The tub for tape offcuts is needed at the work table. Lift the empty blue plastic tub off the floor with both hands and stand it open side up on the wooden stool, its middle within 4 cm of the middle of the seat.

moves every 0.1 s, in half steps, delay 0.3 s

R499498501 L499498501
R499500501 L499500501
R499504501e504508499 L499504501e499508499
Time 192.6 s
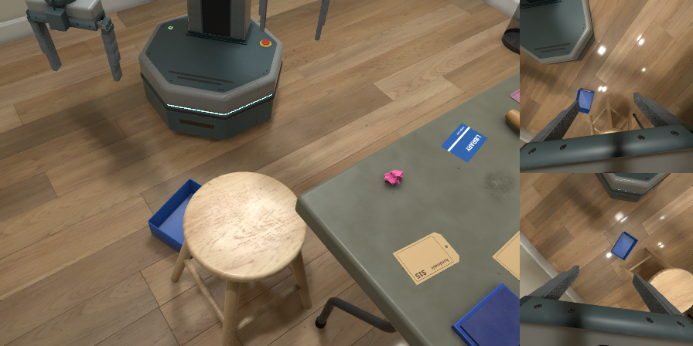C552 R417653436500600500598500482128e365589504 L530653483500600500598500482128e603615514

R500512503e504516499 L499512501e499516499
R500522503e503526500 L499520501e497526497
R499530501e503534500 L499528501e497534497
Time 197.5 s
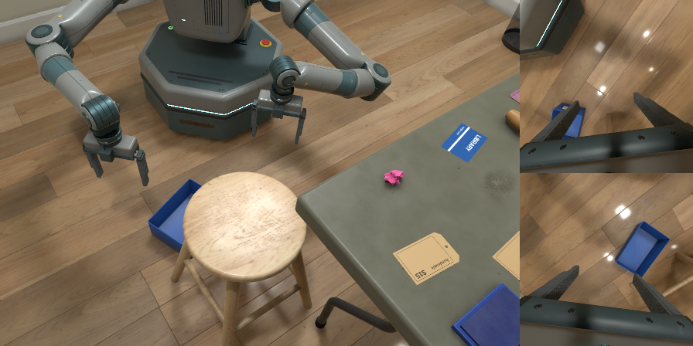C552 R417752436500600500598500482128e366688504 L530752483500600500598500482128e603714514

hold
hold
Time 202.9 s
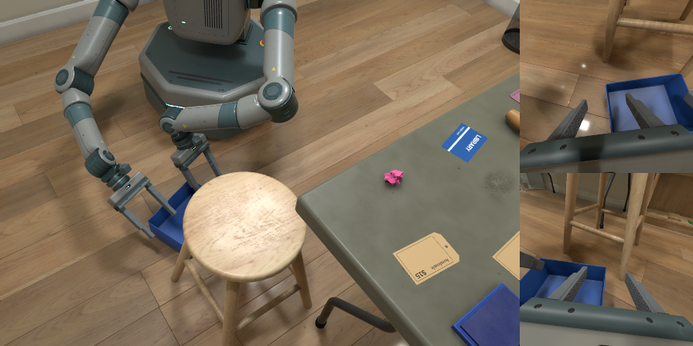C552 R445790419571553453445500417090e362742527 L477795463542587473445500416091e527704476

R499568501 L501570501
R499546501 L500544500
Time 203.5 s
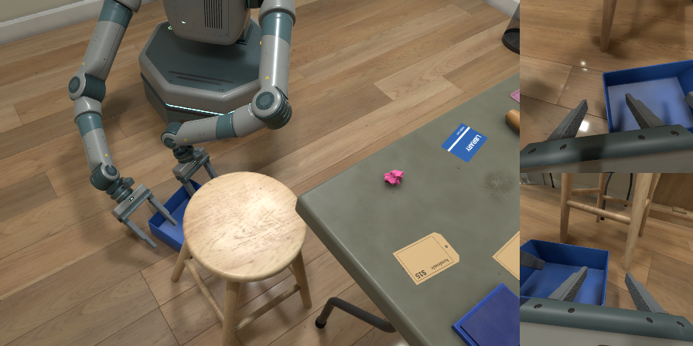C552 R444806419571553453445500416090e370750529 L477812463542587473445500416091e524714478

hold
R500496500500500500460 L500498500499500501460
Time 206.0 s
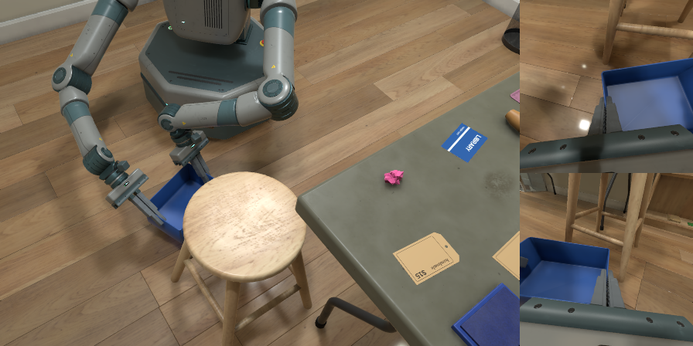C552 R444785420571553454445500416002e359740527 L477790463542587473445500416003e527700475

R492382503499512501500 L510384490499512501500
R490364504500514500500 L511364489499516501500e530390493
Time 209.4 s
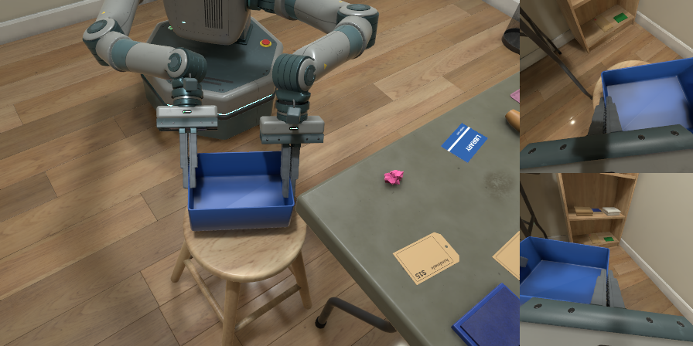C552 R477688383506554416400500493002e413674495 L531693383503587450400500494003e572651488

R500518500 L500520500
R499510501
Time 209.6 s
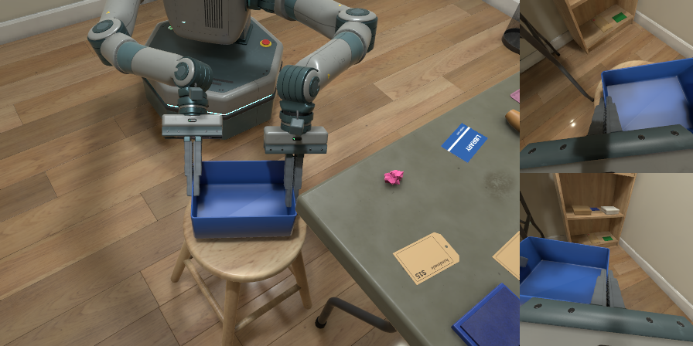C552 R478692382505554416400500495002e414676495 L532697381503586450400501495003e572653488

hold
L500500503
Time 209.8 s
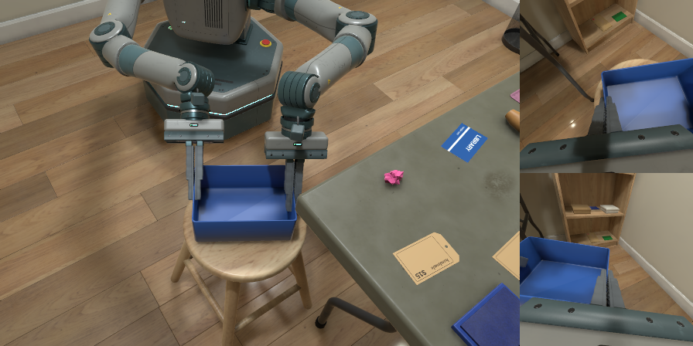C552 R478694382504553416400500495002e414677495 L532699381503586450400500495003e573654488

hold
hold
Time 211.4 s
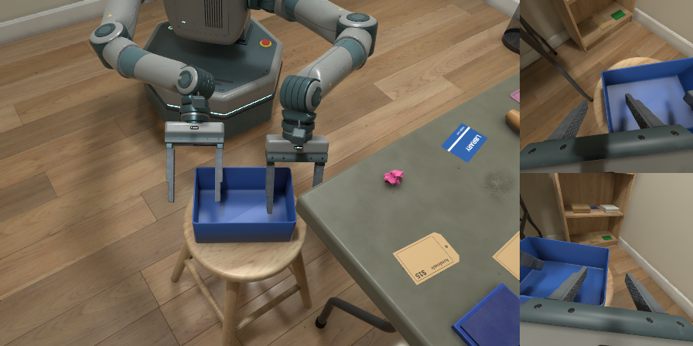C552 R478694381504553415400500495090e414675495 L532699381502587450400499496090e573654488

R488380567 L489378565
R483400598 L484398599
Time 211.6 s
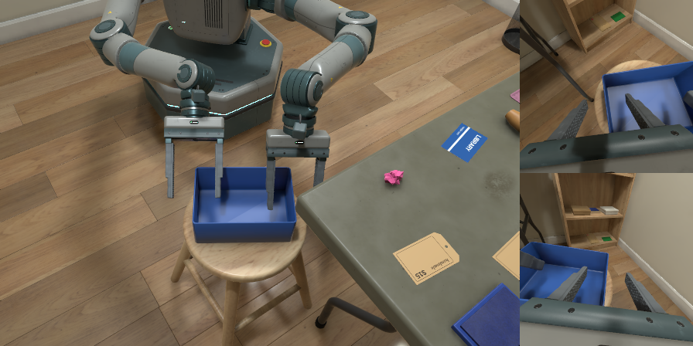C552 R478687381504553415400499495090e416670495 L532692381501587450400499496090e570649488

R480418618 L479418619
R477436620 L480436623e556466549
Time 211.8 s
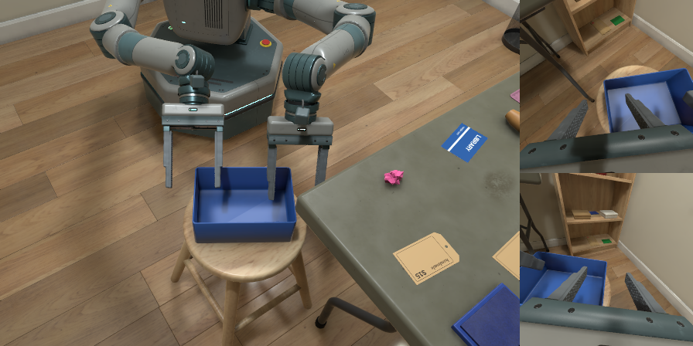C552 R478677384504553415400500495090e414665496 L532682383501587450400499496090e571645490

R479448616 L480448618
R481460599 L484460602
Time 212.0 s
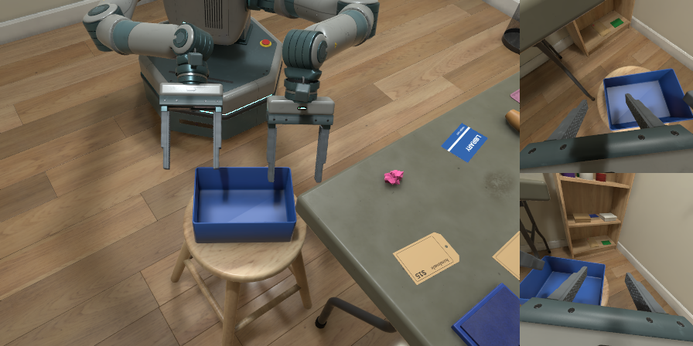C552 R476669392504553415400500495090e408662496 L531675391502586450400499496090e575641494

R485470581 L487470582
R489480554 L492480554
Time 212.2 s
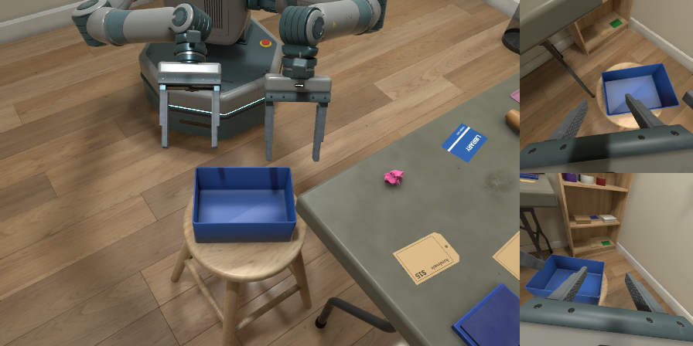C552 R475664401504552415400500495090e402660497 L529670400502586449400500496090e579638498

hold
hold
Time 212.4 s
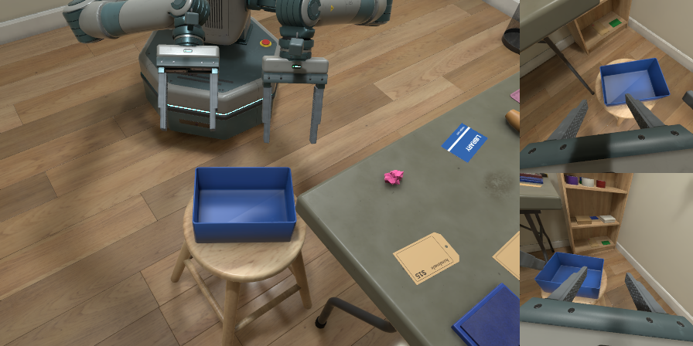C552 R474661409504552415400500495090e399659498 L528666408502586449400500496090e582637501

hold
L497498503
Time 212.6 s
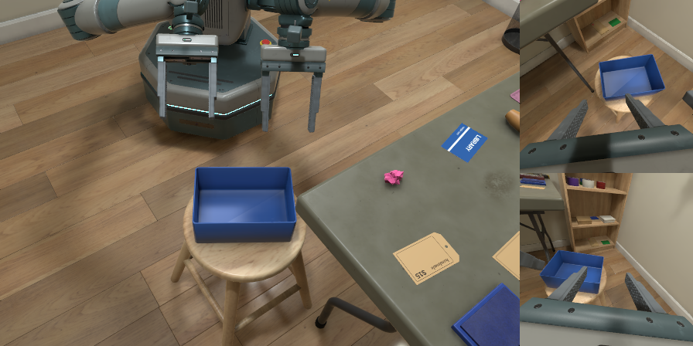C552 R473660413504553415400500495090e397658498 L528665412502586449400500496090e584637502

hold
hold
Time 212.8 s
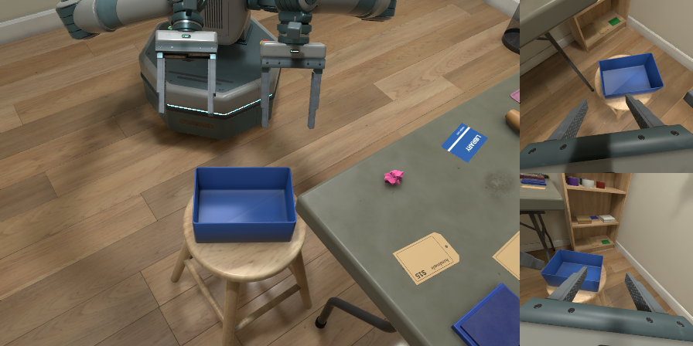C552 R473660414504553415400500495090e397658498 L528665413502587450400499496090e584637502

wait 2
L497496503
R497498503
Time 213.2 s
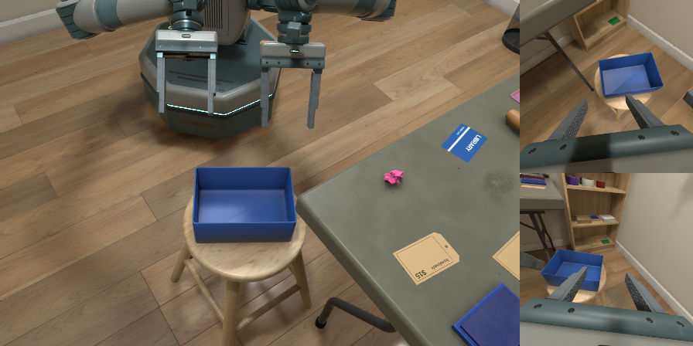C552 R473660414504553415400500495090e397658498 L527665413502587450400499496090e583637502

hold
hold
L499498501
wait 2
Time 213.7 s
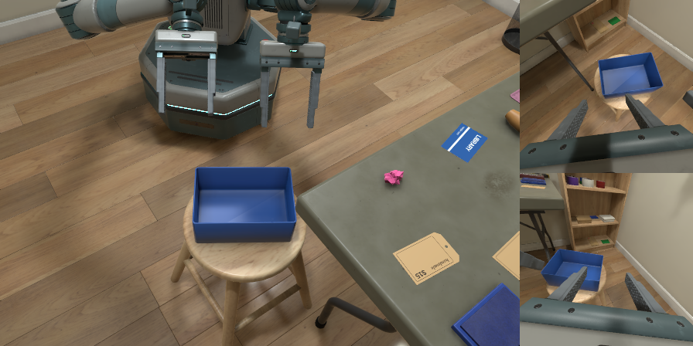C552 R473660414504553415400500495090e397658498 L527665413502587450400499496090e583636502

hold
hold
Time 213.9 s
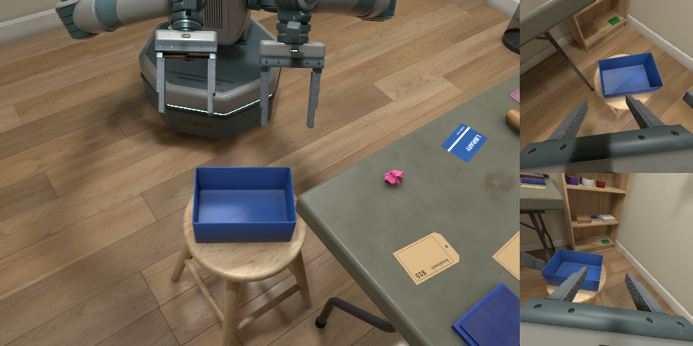C552 R473660414504553415400500495090e397658498 L527665413502587450400499496090e583636502

hold
hold
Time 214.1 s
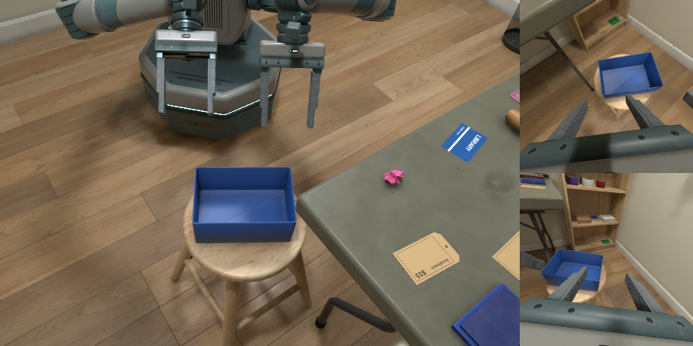C552 R473660414504553415400500495090e397658498 L527665413502587450400499496090e583637502

hold
hold
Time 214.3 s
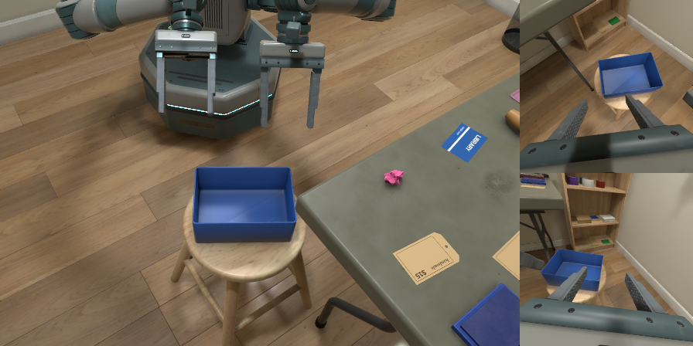C552 R473660414504553415400500495090e397658498 L527665413502587450400499496090e583637502

done
